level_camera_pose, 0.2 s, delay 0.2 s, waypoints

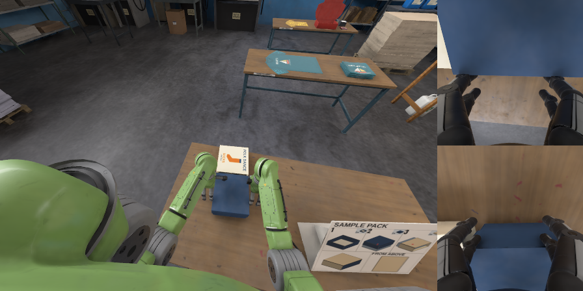R 183 763 280, -2 100 0, -11 0 -99, 112, tips 18 -64 147, 18 64 147, -18 64 147, -18 -64 147. L -47 760 304, 2 100 0, -11 0 -99, 112, tips 19 64 146, 18 -64 147, -18 -63 147, -18 64 147. Base. Camera 852, 0 79 61, 100 0 0
R546691320498600500489500401112t500500500i500500500m500500500r500500500 L488690326502600500489500401112t500500500i500500500m500500500r500500500 B500500500

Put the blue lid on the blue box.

R545691320498600501488500401111r500500499 L489691326503600500488500401112t501500501i500499500
